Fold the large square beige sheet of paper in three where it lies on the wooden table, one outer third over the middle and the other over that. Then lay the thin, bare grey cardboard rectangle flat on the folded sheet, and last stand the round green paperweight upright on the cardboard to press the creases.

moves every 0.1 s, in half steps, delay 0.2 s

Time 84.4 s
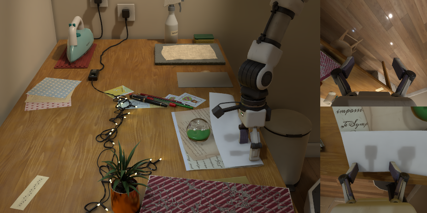C529 R563651466501600498489502599081e600536501 L652594370500600500572500430096e700499419

hold
hold
hold
hold
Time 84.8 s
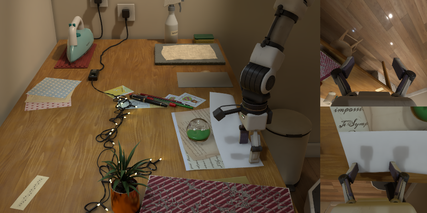C529 R563651466500600500489500599081e600536501 L652594369500600500572500430096e700499419

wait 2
R503490502
R508474502
R519452504
R532438509
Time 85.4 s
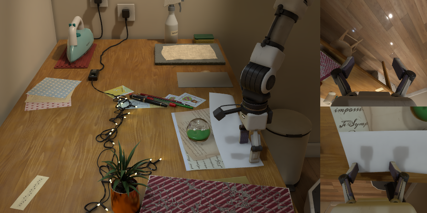C529 R564650466500600500489500599080e601534501 L652594369500600500572500430096e700499419

R535440527
R530454548
R524464563
R518470568
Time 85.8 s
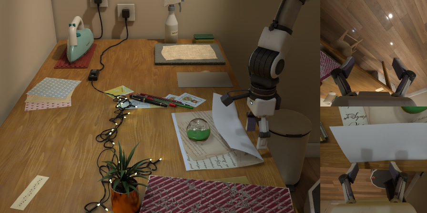C529 R569640470500600500489500599080e602521503 L652594369500600500572500430096e700499419

R508480586504500500500
R499492604509500501500
R492500616513500501500
R490502619513500501500
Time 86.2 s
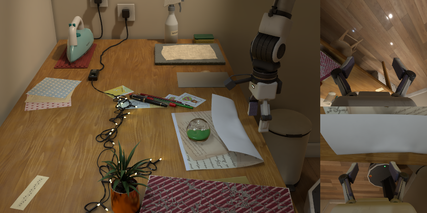C529 R571636485499600501489499599080e598512511 L652594369500600500572500430096e700499419

R488502618513500501500
R490502612513500501500
R494502578
hold
